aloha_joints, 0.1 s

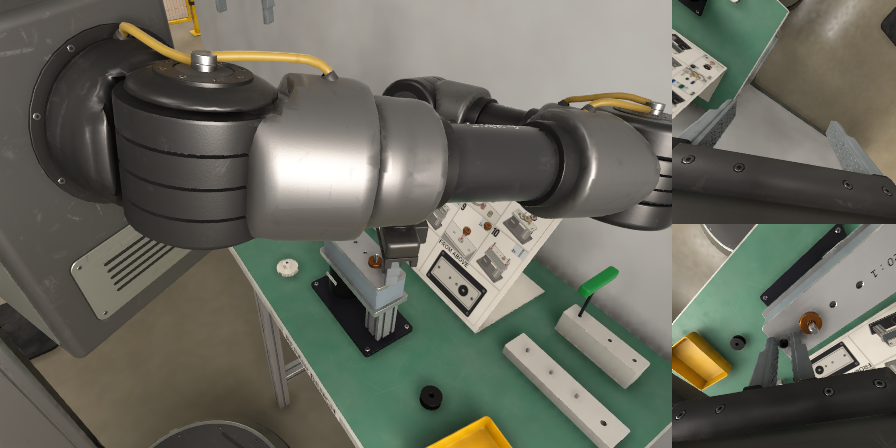R joints 75 45 -95 132 -85 -18 -132, 361 -275 996, 0 1 -100, 78 63 0, 16. L joints 117 18 -110 81 -83 27 150, 582 188 1256, 0 0 -100, 0 100 0, 110. Torso joints 898. Base. Camera -92 -473 1554, 61 41 -68, 55 -83 0
[2.049, 0.318, -1.920, 1.419, -1.457, 0.476, 2.620, 1.00, 1.311, 0.791, -1.663, 2.306, -1.480, -0.322, -2.309, 0.15, 0.898, 0.000, 0.000, 0.000]

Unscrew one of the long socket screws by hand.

[2.049, 0.318, -1.920, 1.419, -1.457, 0.476, 2.620, 1.00, 1.313, 0.791, -1.664, 2.309, -1.480, -0.321, -2.019, 0.15, 0.898, 0.000, 0.000, 0.000]
